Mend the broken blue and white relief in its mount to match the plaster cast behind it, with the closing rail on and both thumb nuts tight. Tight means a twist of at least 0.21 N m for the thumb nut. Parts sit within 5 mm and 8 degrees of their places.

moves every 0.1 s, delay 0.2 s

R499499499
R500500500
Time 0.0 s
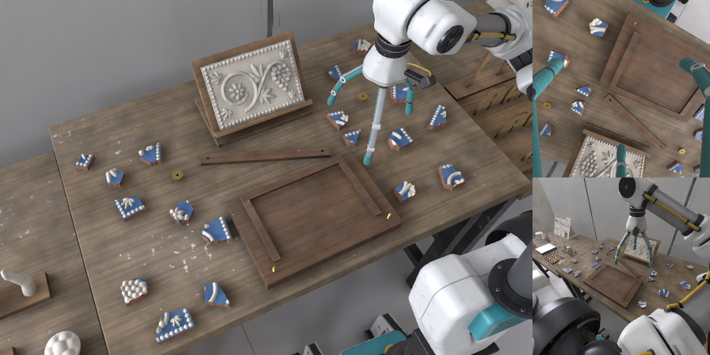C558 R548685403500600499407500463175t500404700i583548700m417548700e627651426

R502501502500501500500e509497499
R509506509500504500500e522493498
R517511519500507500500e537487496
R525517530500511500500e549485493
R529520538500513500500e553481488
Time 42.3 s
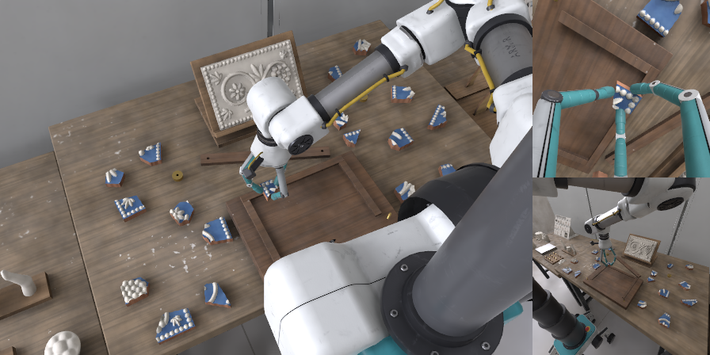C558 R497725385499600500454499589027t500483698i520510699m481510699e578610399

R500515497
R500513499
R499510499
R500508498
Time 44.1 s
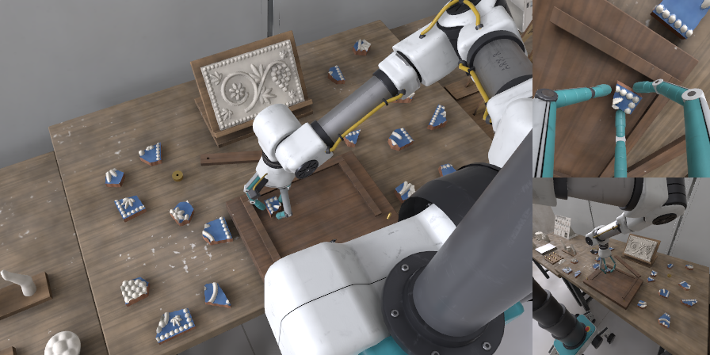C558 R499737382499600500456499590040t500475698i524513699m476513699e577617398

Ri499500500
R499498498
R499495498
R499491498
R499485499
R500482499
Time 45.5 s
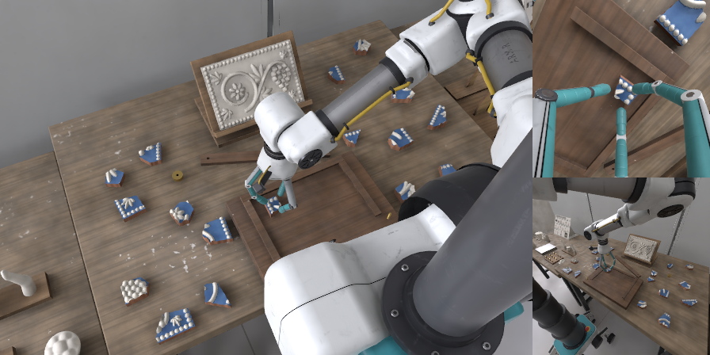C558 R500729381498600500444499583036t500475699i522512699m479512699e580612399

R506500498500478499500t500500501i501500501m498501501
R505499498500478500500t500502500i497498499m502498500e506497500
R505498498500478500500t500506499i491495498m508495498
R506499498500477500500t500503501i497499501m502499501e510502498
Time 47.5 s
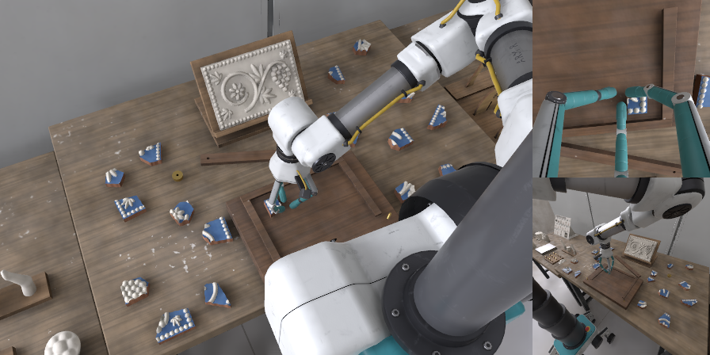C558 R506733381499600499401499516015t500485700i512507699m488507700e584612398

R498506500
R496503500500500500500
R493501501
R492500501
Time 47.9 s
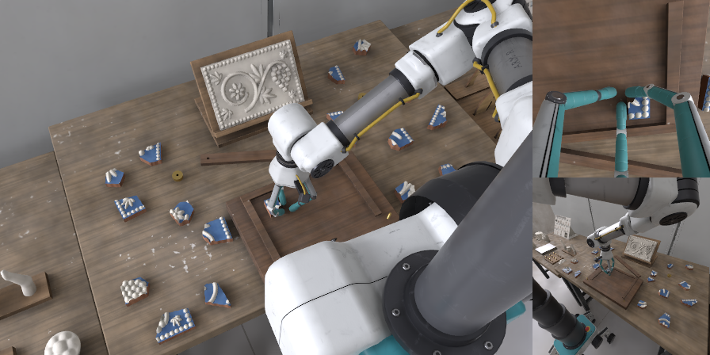C558 R506737381499600500401499517015t500485700i512507699m488507700e584616397

R490499501
R490499501
R489499501
R489499501
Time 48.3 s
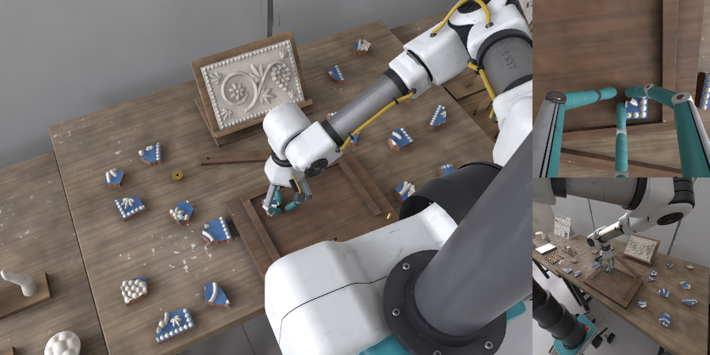C558 R503737382499600499401499517015t500485700i512506699m488507700e582616397

R489498501
R490498501
R492499501
R494499501
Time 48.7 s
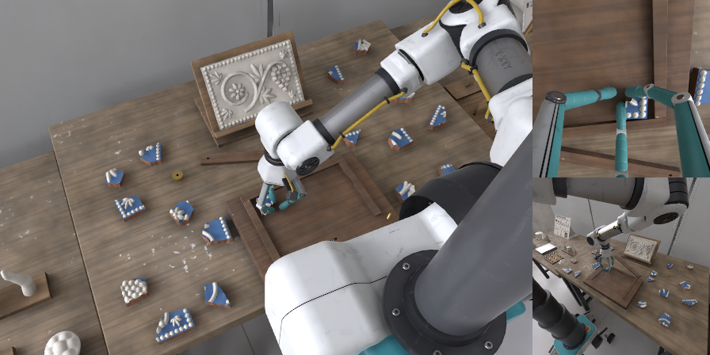C558 R500737383499600499401499517015t500485700i512506699m488507700e578617398

R496499499
hold
hold
hold
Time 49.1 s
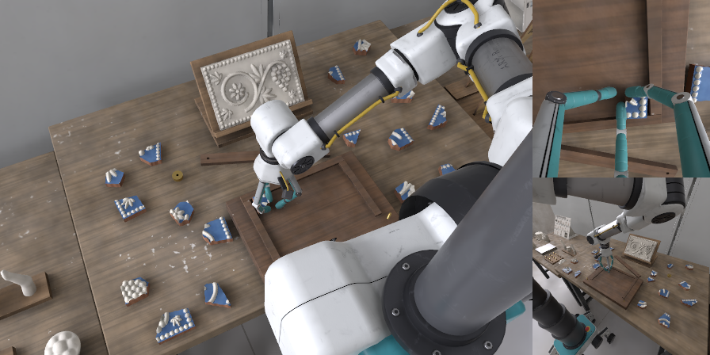C558 R498737383499600499401499517015t500485700i512506699m488507700e576617398

hold
R498499499500498499500
R497499500500497499500
R497499501500495499500
R497499501500496500500
R498499501500496500500
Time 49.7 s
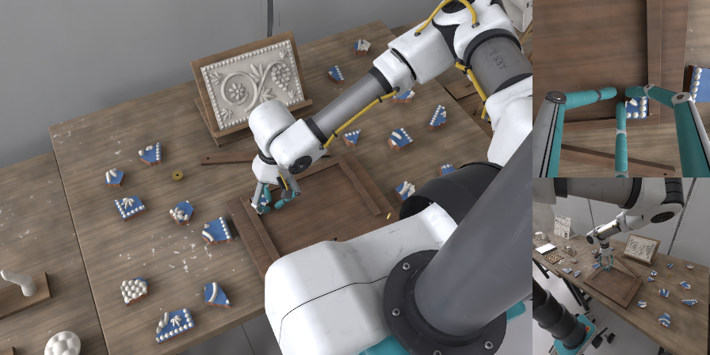C558 R497737383499600499401500515015t500485700i512506699m488507700e575617398

R498499500
hold
Ri500501500
hold
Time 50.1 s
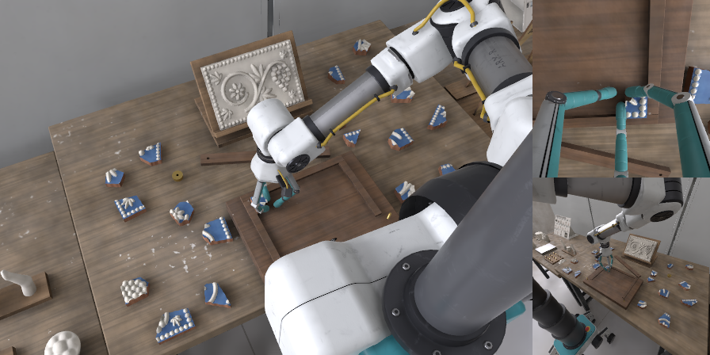C558 R497737384500600499401500510015t500485700i512506699m488507700e574616398

hold
R500499498
R502499498
R503496497
R504491498
R503484498
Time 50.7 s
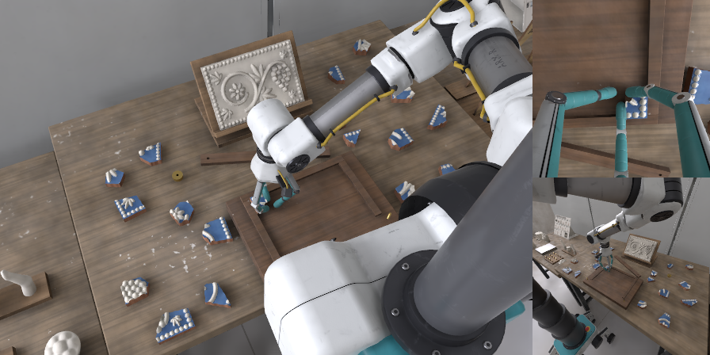C558 R497737384500600499401500510016t500485700i512507699m488507700e575616398

R502479498t500497500i503501500m497502500
R500475498t500492500i508504500m492504500
R500472499t500498500i502501500m498501500
R500473499t500495500i505503500m495503500
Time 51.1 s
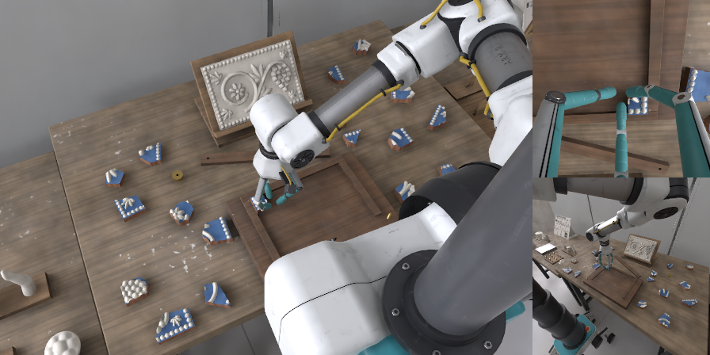C558 R498732384499600499401500510019t500484700i514508699m486508700e577614398

R500477498t500492500i507504500m493504500
R500486498t500485500i513508500m487507500
Rt500484500i515509500m485509500
Rt500483500i515509500m485509500
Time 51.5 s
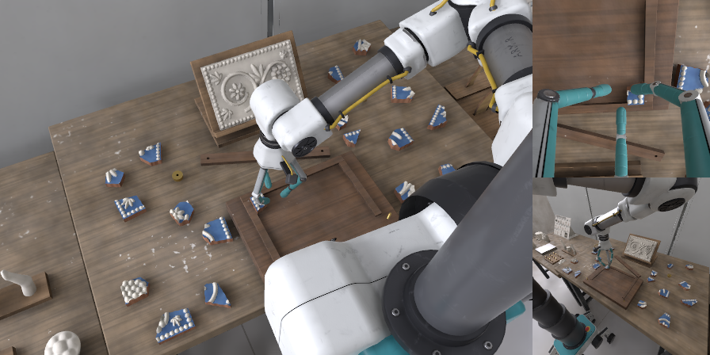C558 R498723383499600499401499510038t500474700i522512699m478512700e579609399

Rt500486500i513508500m487508500
Ri508505500
hold
R499499498
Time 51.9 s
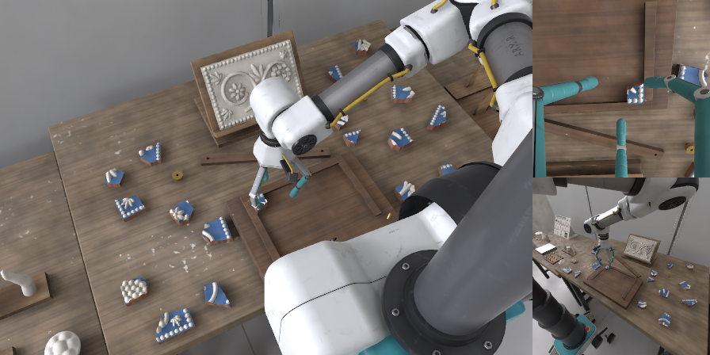C558 R498723383500600499401500510079t500454700i540523699m460523700e579608399

R497499496
R494499492501501500500t500499500i501500500
R485499480501504500500
R475500467501508500500t500499500i501501500m499501500e474509501
R467501456500511500500t500499500i501501500
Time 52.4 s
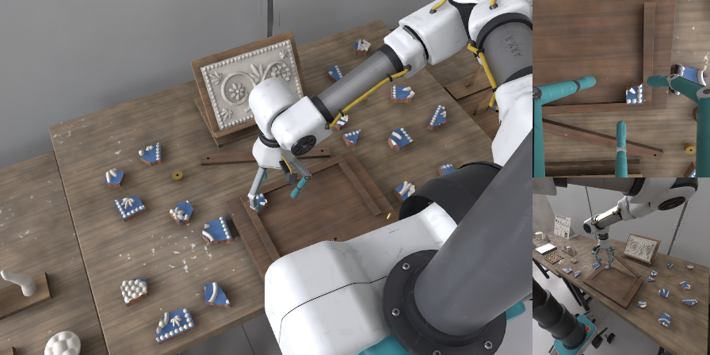C558 R498723383500600499401500511083t500452700i541524699m458524700e578609399

R463502450500512500500t500498500i502501500m498501500
R462502448500513500500t500499500
R461502448500513500500t500499500
R460502449500513500500e453520489
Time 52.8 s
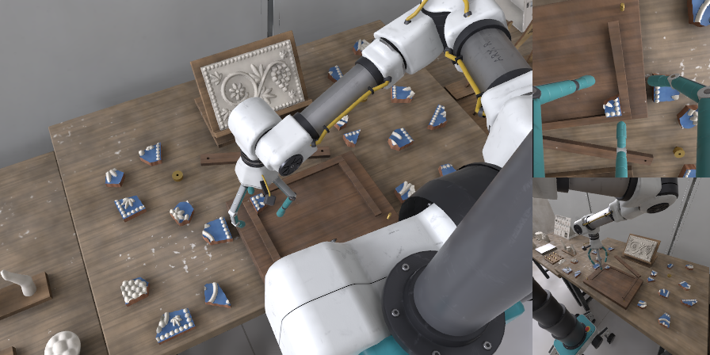C558 R488723370500600500402500522086t500450700i543525699m457525700e567613399

R460502448500513500500t500499500i501501500m499501500
R460501448500513500500
R461501447500513500500t500498500i501501500m499501500
R460500448500513501500e453520478
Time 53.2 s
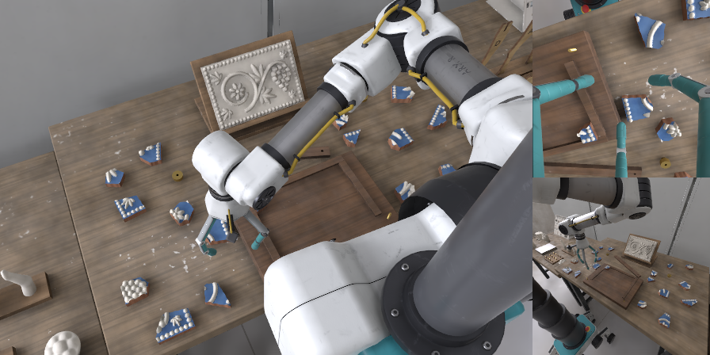C558 R475724353500600500407500537088t500450700i544525699m456525700e550620395

R460500448500513501500i501500500m499500500
R460503449500512501500
R462507450500512500500
R465512455500511500500e461520468
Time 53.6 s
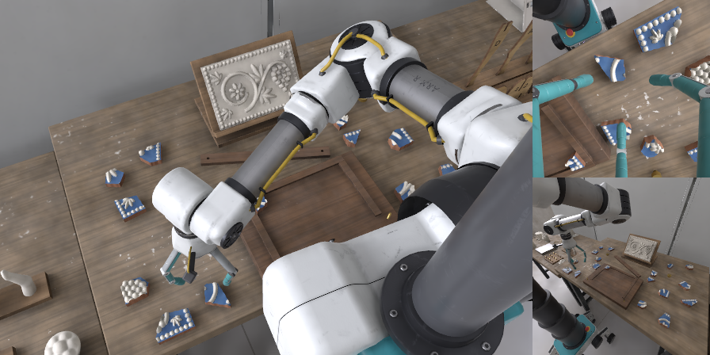C558 R461724335500600500414500551091t500448700i545526699m455526700e533628387

R470516460500510500500
R479514472500508501500
R487509482
hold
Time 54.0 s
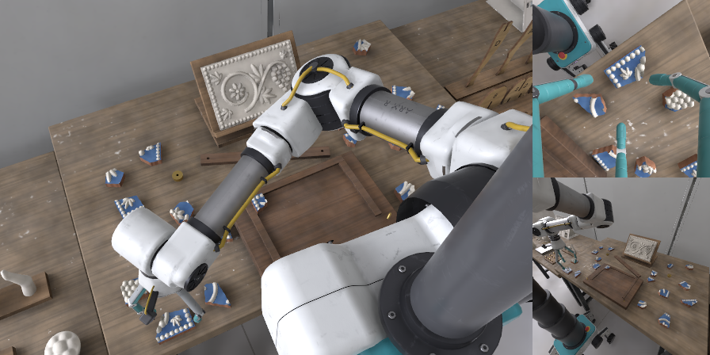C558 R449728319500600500422500562091t500448700i545526699m455526700e518635376

hold
hold
hold
hold
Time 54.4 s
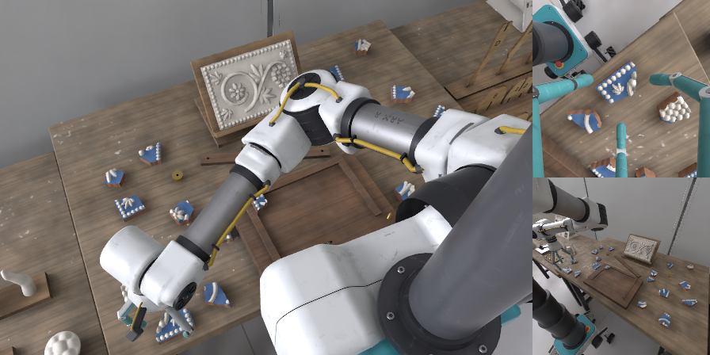C558 R446731314499600500424500565091t500448700i545526699m455526700e515638372

hold
R500500499
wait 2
R500501499t500501500i499500500m501500500
R500504499t500503500i497499500m502499500
R499509498t500505500i496498500m504498500
R499515497501501500500t500505500i496497500m504497500
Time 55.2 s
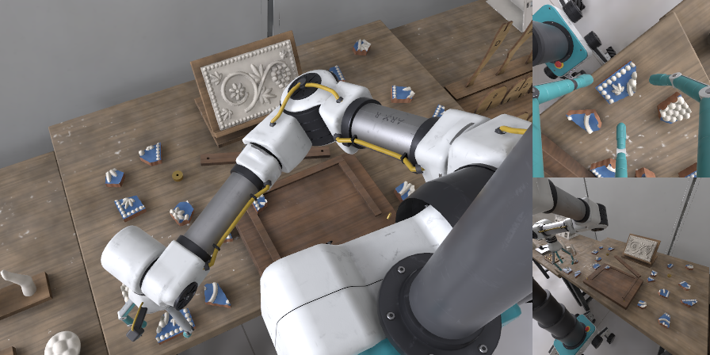C558 R446731314499600499424500565090t500448700i545526699m455526700e515638372

R499519496t500502500i498498500m502499500
R499521497t500507499i490494499m509495499
R499521498500500500500t500503500i497498500m503498500
R499520499t500500501i501501500m500500499e500507495
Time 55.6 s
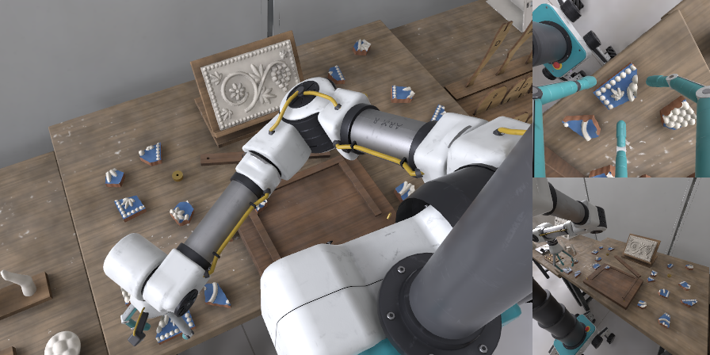C558 R446736314499600500425499566081t500453700i541523699m459524700e515640370

R499515499t500497500m496502500
R500510499
hold
hold
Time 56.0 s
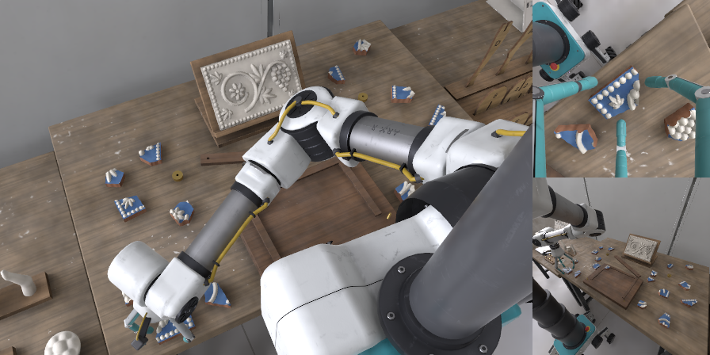C558 R445743314499600500425500566078t500455700i539523699m461523699e515643368

hold
Rt500503500i498499500m502499500
Rt500505500i496498500m504498500
hold
Rt500505500i496498500m504498500
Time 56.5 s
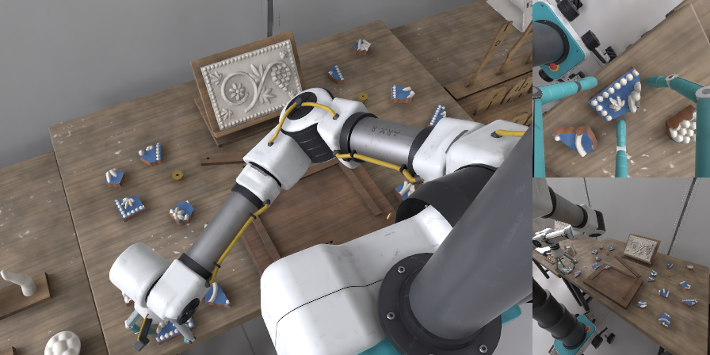C558 R446744314499600500425499566078t500455699i540523699m461523699e515644368

Rt500505500i496498500m504498500
Ri496498500m504498500
Rt500504500i496498500m504498500
Rt500504500i496498500m504497500
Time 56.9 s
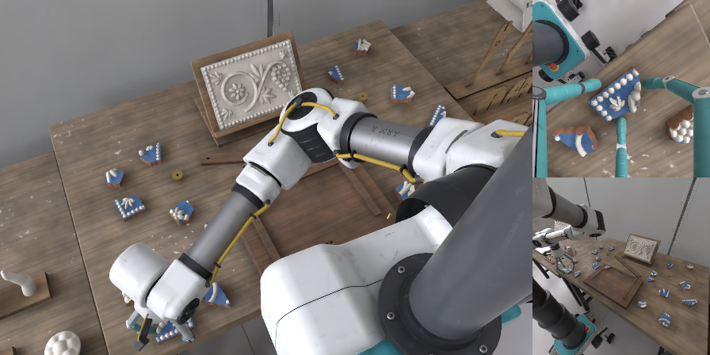C558 R446744314499600500425499566066t500462699i535520699m465520699e515644368

Rt500504500i496498500m504497500
Rt500504500i496497500m504497500
Rt500499500i501500500m504498500
Rt500505499i493496499m507496499
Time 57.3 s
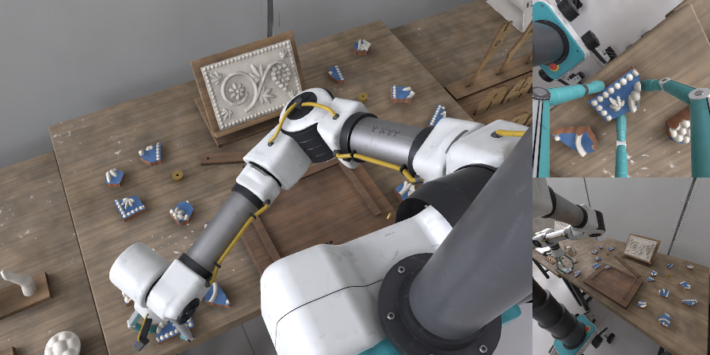C558 R446744314499600500425499566055t500467699i530518699m470517699e515644368

Rt500512497i485491496m515492496
Rt500518496i478487494m520488494
Ri480488494
Ri481488495m518487494
Ri482488495
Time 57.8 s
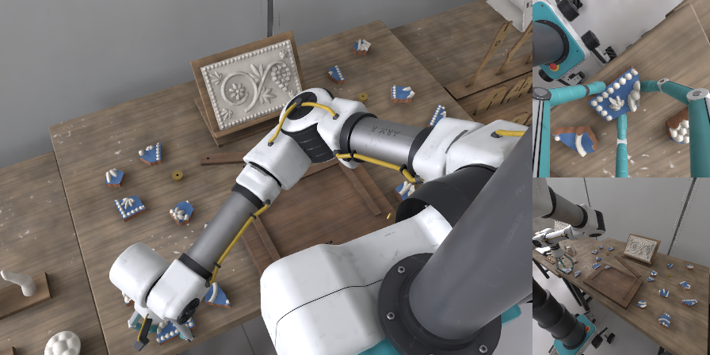C558 R446744314499600500425499566051t500468699i528517699m473517699e515644368

Rm518486494
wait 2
R500494499
R501487500
R505472504500498500500
R511461509500495499500
R520458519500491499500i483488495m517485494e516471529
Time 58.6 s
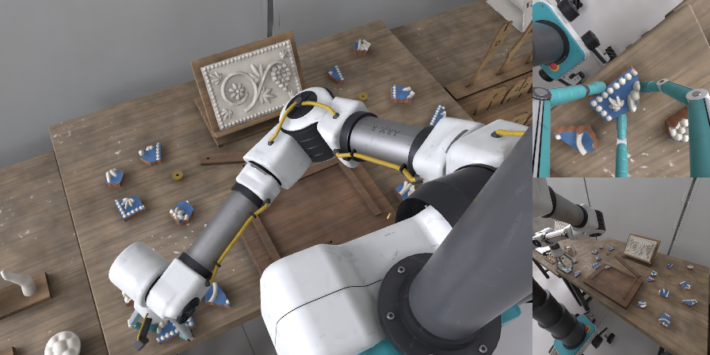C558 R446742314499600500425499566050t500468699i527517699m473516699e515643368

R529465527500487499500
R537477535500482500500
R543488539500479500500
R547495542500478499500e546475534
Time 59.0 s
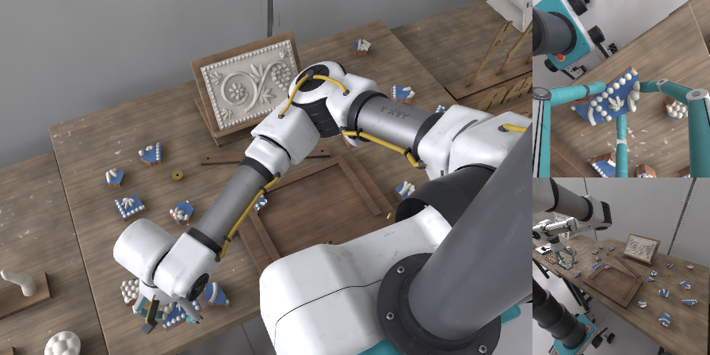C558 R451730319499600500419500559050t500468699i527516699m473516699e520635377

R548497542500477499500
R547497542500477499500
R546497542500477499500e550473524
R546497542500477499500i484487495m517485494
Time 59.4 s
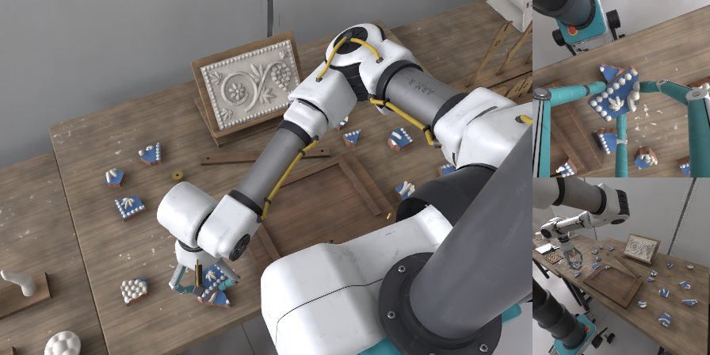C558 R467727334499600500407500536050t500468699i527516699m473516699e535627389

R545498542500477499500
R545498542500477500500e551471513
R545498543500477500500
R546498542500477499500
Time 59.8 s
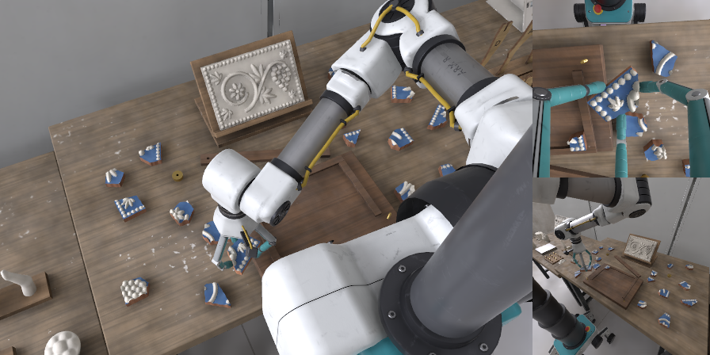C558 R483726349500600499400500509050t500468699i527516699m473516699e553618397

R546499542501477499500m516484494e559486502
R547499541501477499500e565497496
R547498541500477500500e568500492
R547496541500477499500e565498488
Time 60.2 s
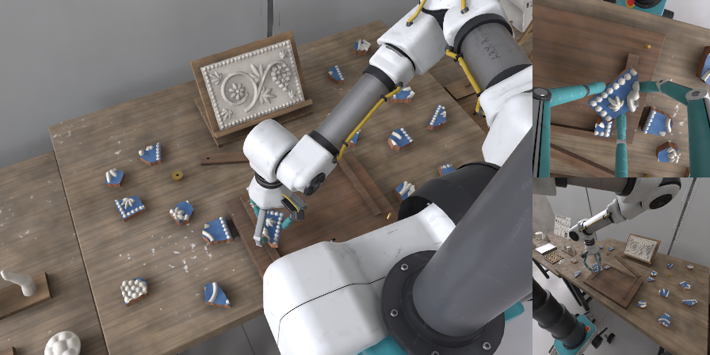C558 R499726364500600499402500481050t500468699i527516699m473515699e571609400

R546496541500477499500i485487495e560495486
R545496541501477499500e557496483
R544499540501477500500e552496482
R542504537501477500500
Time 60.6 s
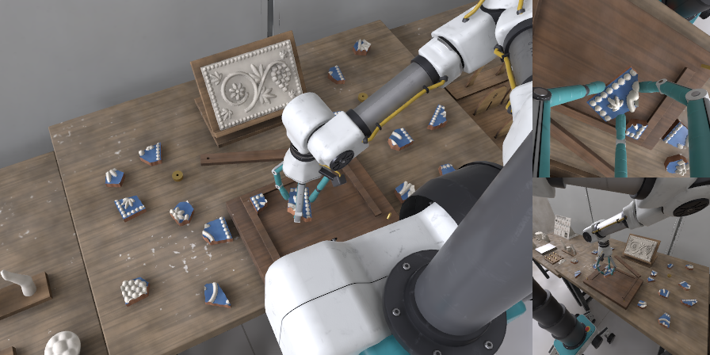C558 R515725379500600499411500455050t500468699i526516699m473515699e594609396

R538508534501479500500
R527509526501483499500
R517506516501489499500i486487495e515502493
R508503507
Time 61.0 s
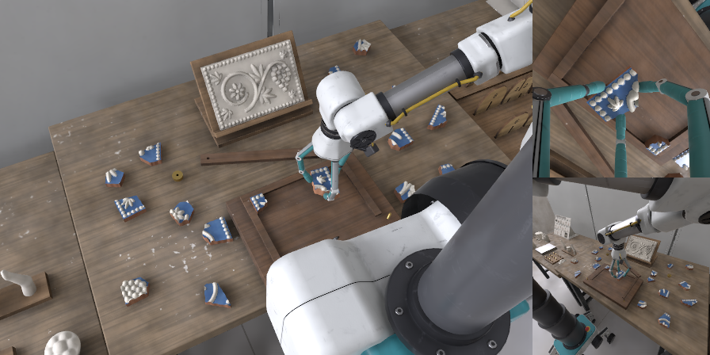C558 R530727393500600499426500433050t500468699i526516699m473515699e609607391

hold
R500499499500500500500
R499498499
hold
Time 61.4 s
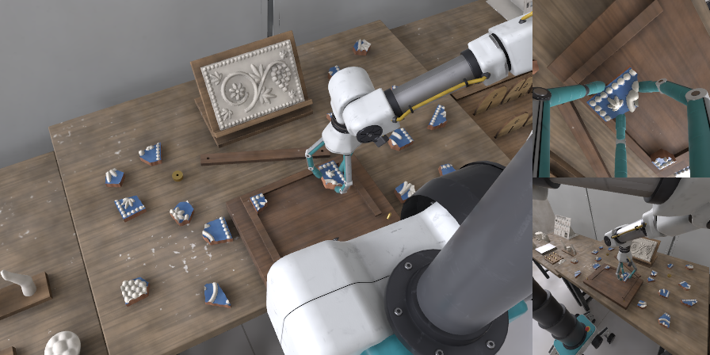C558 R535729398500600500433500426050t500467699i527515699m473515699e612608390

hold
Ri487487496m515484495
hold
R499498498
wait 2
R498504497500499500500
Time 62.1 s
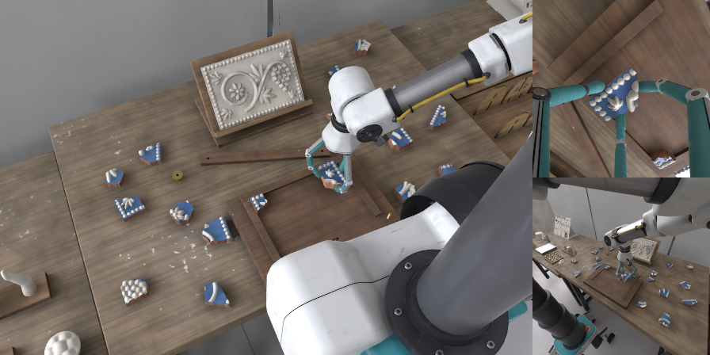C558 R535729398500600500433500426050t500467699i527515699m473514699e612608390

R497510495
R497514495
R497513497
R498511498
R499509499
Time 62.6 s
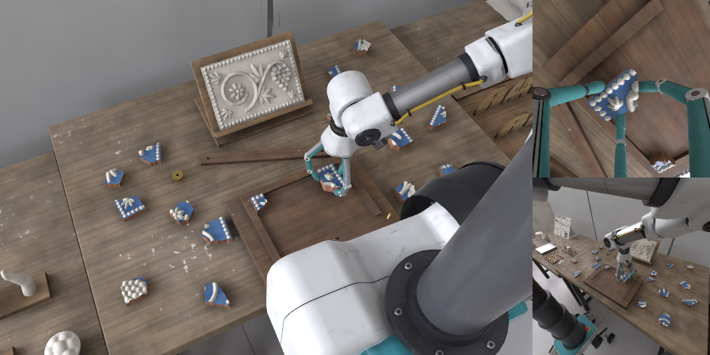C558 R534732397500600500433500426050t500467699i527515699m473514699e611610390

R500506499
R500504499i488488496
hold
Rt500513497i491491497m511488496
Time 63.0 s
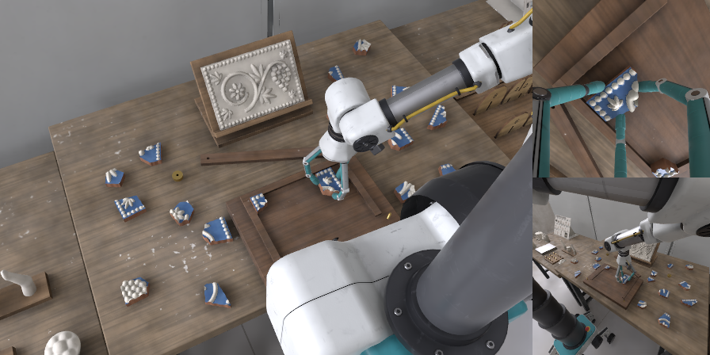C558 R534736397500600500433500425050t500467699i527515699m473514699e610612390

Rt500504499i497497499m504496499
Rt500499500i501500500m499500500
Rt500499500i501501500m499501500
Rt500499500i501501500m498501500
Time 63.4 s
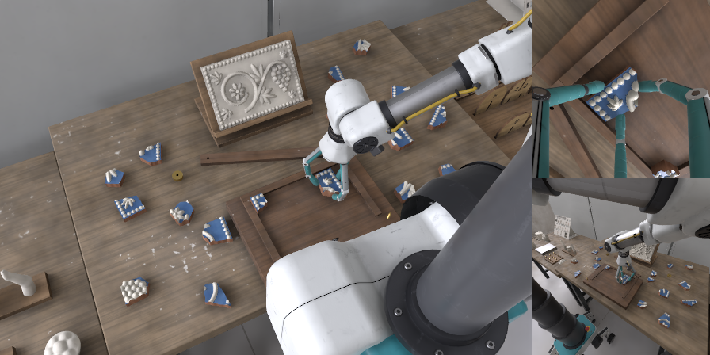C558 R534736397500600500433500425052t500466699i527515699m472515699e610612390

Rt500498500i502501500m498501500
hold
hold
Ri502501500m498501500
Rm498502500
hold
Ri501501501
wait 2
R500495498
R500491499
R500485499
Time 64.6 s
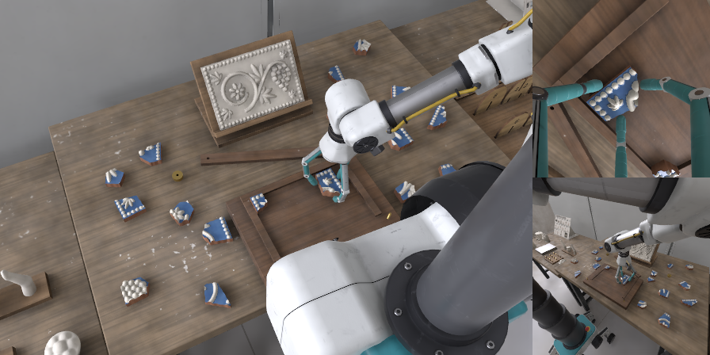C558 R534736397500600500433500425061t500463699i532518700m468518699e610612390

R500482499
R499482498
R499485499500498500500i499500500
R497491497500492500500t500505500i493496499m506497500
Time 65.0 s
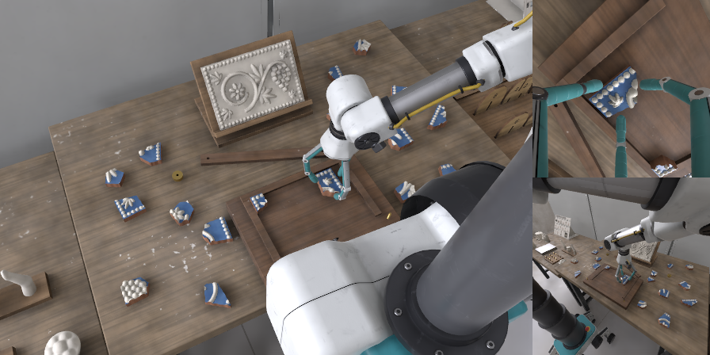C558 R534732397500600500433500425061t500463699i532518700m468518699e611610390

R495495496500484500500t500501501i498499500m501500501
R494498494500479500500t500503500i496497499m504498500
R493499493500477500500t500500501i501500500m500500501
R493499493500477500500t500501500i501501500
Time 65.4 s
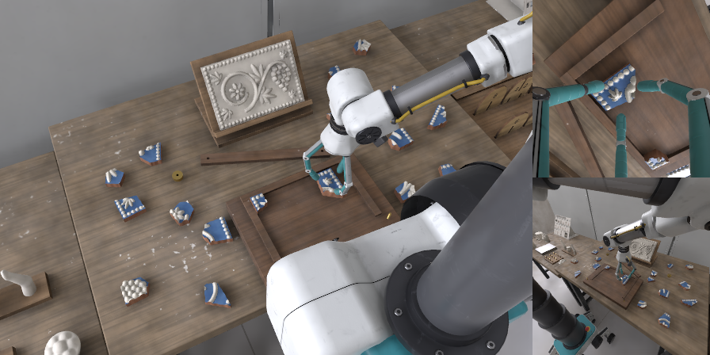C558 R533729396500600500439500420053t500466699i528516699m471517699e612608390

R493499492500476500500i500500501m501500500
R493499493500476500500t500501500e496502501
R493499493500476500500t500502500m502499500e500508499
R493499493500477500500t500506499i494497499m506496499
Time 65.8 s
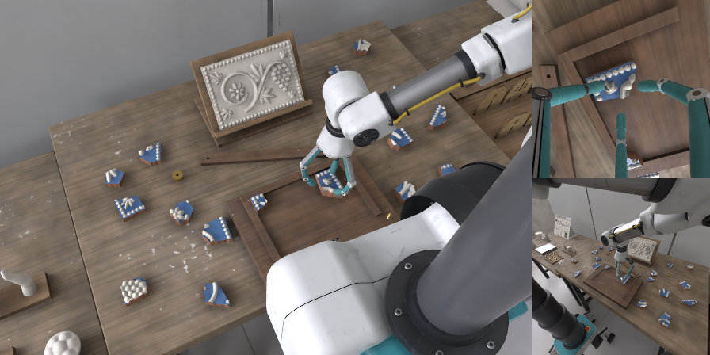C558 R531729395500600500464500407054t500466700i529517699m471517700e609608391

R493500493500477500500t500503500i498499500m502499500
R493498493501477500500t500504499i495497499m504497499
R493498493501477500500t500499500i500500501m499500500
R493498493500477500500t500501500i501500500
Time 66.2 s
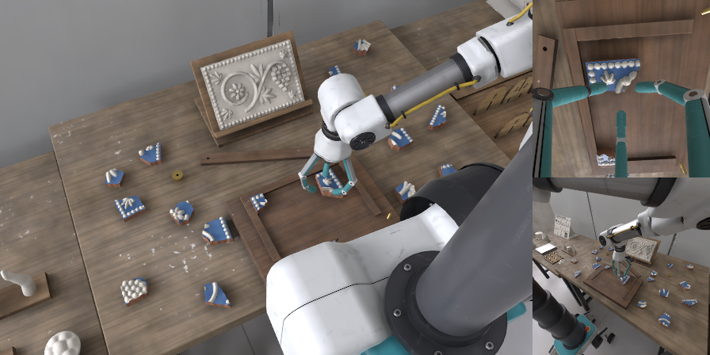C558 R529729393500600499491499400044t500471699i524514699m476514699e608610392

R494500494500478500500t500499500i502501500
R496505495500484500500
R498510497
R500514498
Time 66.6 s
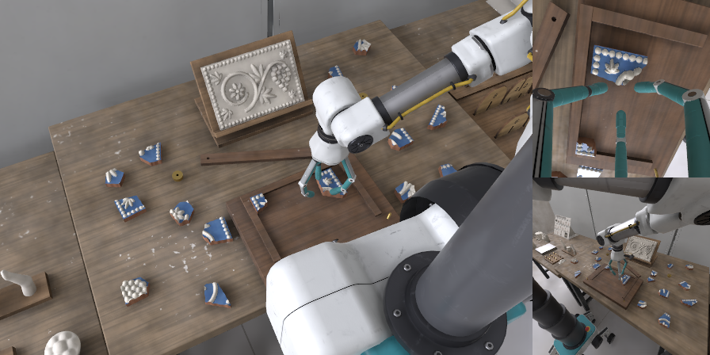C558 R527729391500600500519500402044t500471699i525514700m475514699e605609393

R501514499e502514497
R500512499e504515495
R500509499
R501505501e505509496
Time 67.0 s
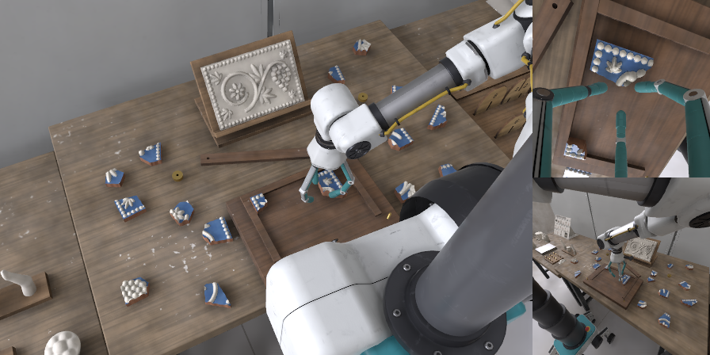C558 R527733390500600500526500404045t500471699i525514699m475514699e604611393

R503503502
R504501505
R506499506
R506499507
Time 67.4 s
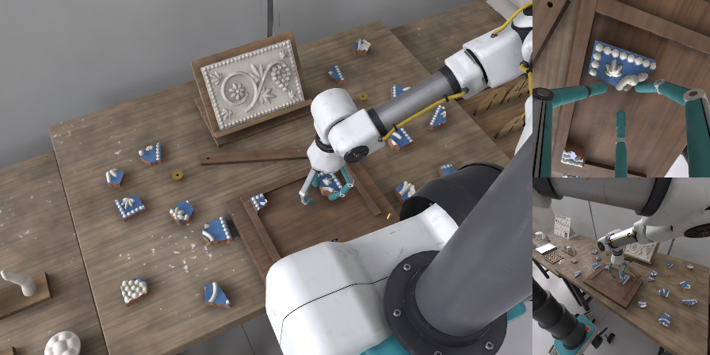C558 R527736391500600500526500403045t500471699i525514699m475514699e605615392

R507499507t500503500i495497499m505498499
R507499507t500508498i489493497m511494497
R507499506t500513497i483489495m517490495
R506499505t500508498i491494497m509495498
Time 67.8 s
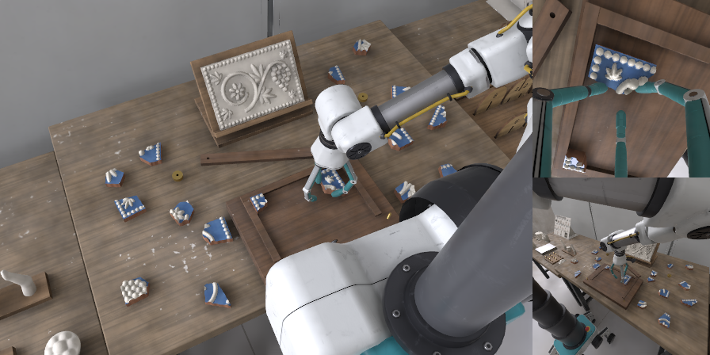C558 R529736393500600500526500403044t500471699i524515699m476514699e607614391

R505499504t500500501i502500501m498501501
Rt500494502i509505503m491506503
R501499501
Rt500496500i505503501m495503501
